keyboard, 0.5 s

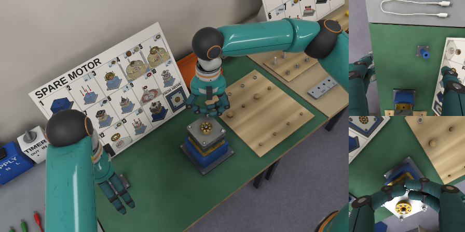R 24 651 447, -2 99 -10, 100 2 2, 0, tips 0 -10 129, 12 5 129, -12 9 131. L -217 607 237, 0 100 0, -57 0 82, 126, tips 0 76 146, 12 -74 147, -12 -74 147. Base. Camera 778, -9 82 56, 99 11 0

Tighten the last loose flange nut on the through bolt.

R> d5 s2 k1 e46 l5 index 0 -1 0 middle 0 -1 0 L> x1
